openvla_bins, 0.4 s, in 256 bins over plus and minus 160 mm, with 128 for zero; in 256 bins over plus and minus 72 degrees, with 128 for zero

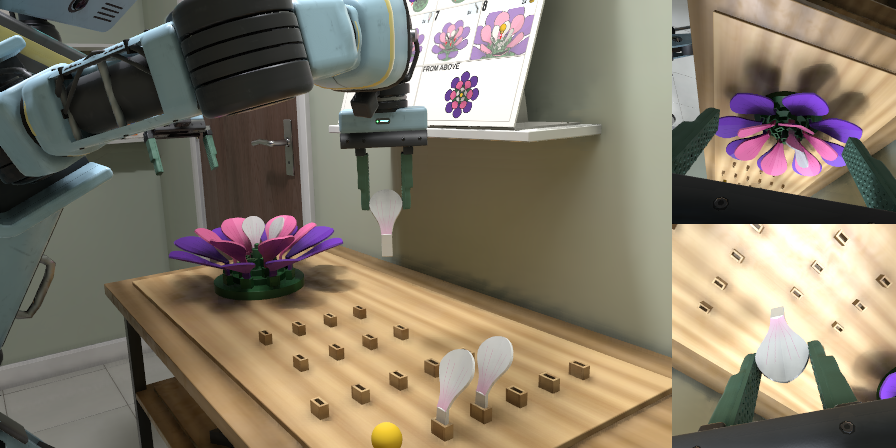R 67 -32 801, 5 97 24, -99 3 11, 43. L -310 -121 1243, 29 94 -17, 80 -14 59, 110. Base. Camera 351, -4 -98 -21

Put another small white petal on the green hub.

66 116 197 126 81 118 77 128 128 128 128 128 128 255 128 128 128
